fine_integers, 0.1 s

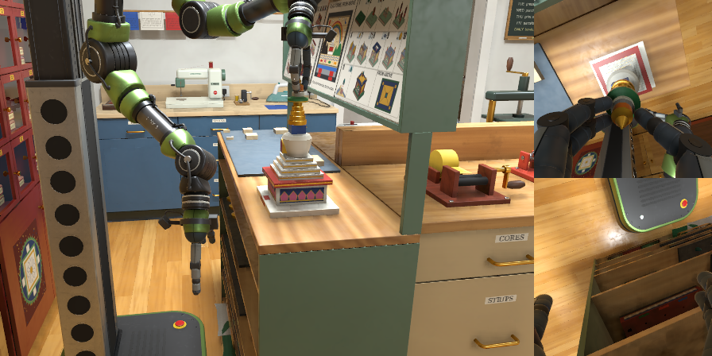R 228 -388 769, 8 20 -98, 19 96 21, 126, tips 0 -88 137, 12 87 138, -12 87 138. L 473 -267 1160, 0 1 -100, -43 -91 -1, 24, tips 0 22 145, 12 -20 146, -12 -19 146. Base. Camera 202 -1360 1277, 17 94 -30, 98 -18 1
22824,-38766,76891,3106,30486,3179,12610,0,-8817,13704,1152,8716,13841,-1151,8697,13804,47323,-26738,115955,-30542,6817,-29,2448,0,2163,14488,1152,-2044,14607,-1151,-1946,14642,0,0,0

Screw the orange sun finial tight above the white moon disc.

22849,-38792,76883,3105,30497,3161,12610,0,-8822,13699,1151,8746,13824,-1151,8703,13796,47362,-26774,116078,-31286,-3244,-97,2112,0,1863,14488,1152,-1744,14607,-1151,-1546,14642,0,12,1
